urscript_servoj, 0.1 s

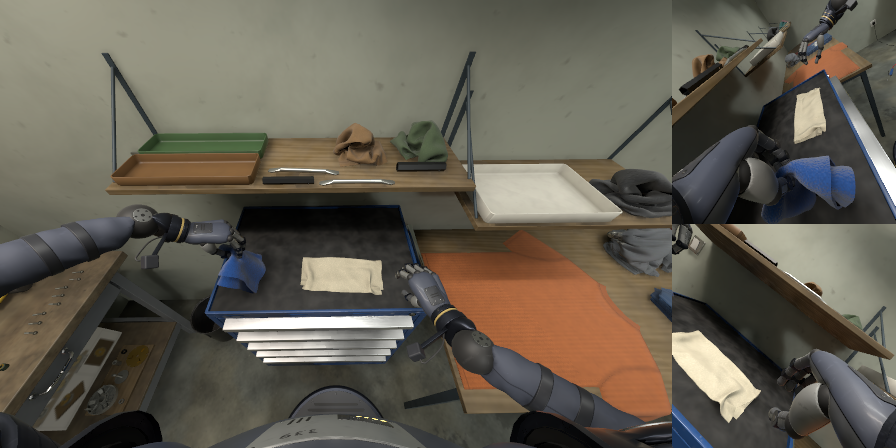R joints -16 55 -34 131 -39 -36 78, 409 -183 1080, 54 17 -83, 79 24 56, 32, tips 15 24 124, 21 70 126, 4 70 126, -13 70 122, -28 73 109. L joints 71 73 -93 99 -52 43 110, 479 287 1120, 5 -16 -99, -34 93 -17, 8, tips 14 -36 124, 22 -58 126, 4 -59 126, -13 -53 122, -28 -53 109. Torso joints 940. Base. Head 0 49. Camera 129 0 1649, 66 0 -75, 0 -100 0
servoj([-0.2750, 0.9605, -0.6003, 2.2864, -0.6789, -0.6226, 1.3564]) # right
rq_move(171) # right
set_thumb([0.015, 0.024, 0.124]) # right
set_index([0.021, 0.070, 0.126]) # right
set_middle([0.004, 0.070, 0.126]) # right
set_ring([-0.013, 0.070, 0.122]) # right
set_little([-0.028, 0.073, 0.109]) # right
servoj([1.2415, 1.2741, -1.6188, 1.7199, -0.9127, 0.7483, 1.9198]) # left
rq_move(234) # left
set_thumb([0.014, -0.036, 0.124]) # left
set_index([0.022, -0.058, 0.126]) # left
set_middle([0.004, -0.059, 0.126]) # left
set_ring([-0.013, -0.053, 0.122]) # left
set_little([-0.028, -0.053, 0.109]) # left
set_torso([0.940])
set_base([0.000, 0.000, 0.0000])
set_head([0.0010, 0.8488])

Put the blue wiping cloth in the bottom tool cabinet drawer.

rq_move(172) # right
set_index([0.022, 0.070, 0.126]) # right
set_ring([-0.012, 0.070, 0.121]) # right
servoj([1.2916, 1.3101, -1.6188, 1.7907, -0.9766, 0.7427, 2.0410]) # left
rq_move(255) # left
set_thumb([0.017, -0.057, 0.116]) # left
set_index([0.020, -0.046, 0.121]) # left
set_middle([0.004, -0.052, 0.123]) # left
set_ring([-0.013, -0.052, 0.122]) # left
set_head([0.0010, 0.8477])
